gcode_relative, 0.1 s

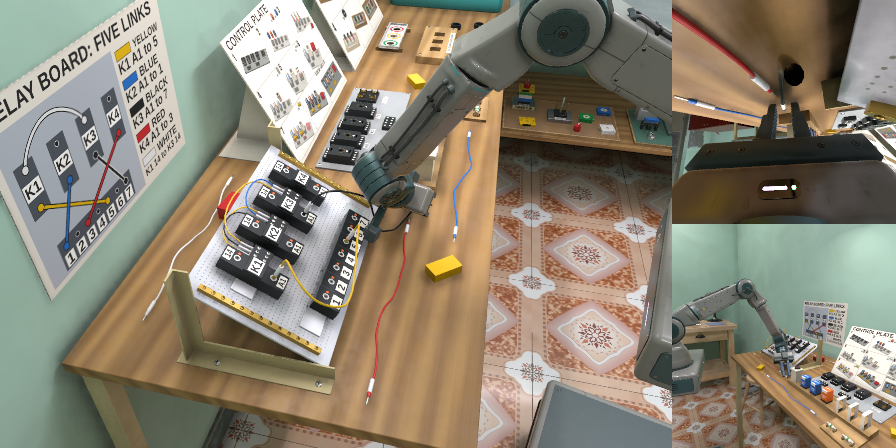R 587 -30 16, -4 -71 -70, 100 -6 0, 20. Base. Camera 298 831 708, 36 -68 -64, -88 -47 -1

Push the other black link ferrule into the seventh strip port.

G91 G1 X0.0 Y0.0 Z0.0 A-0.2 B0.0 C-0.1 S0.0
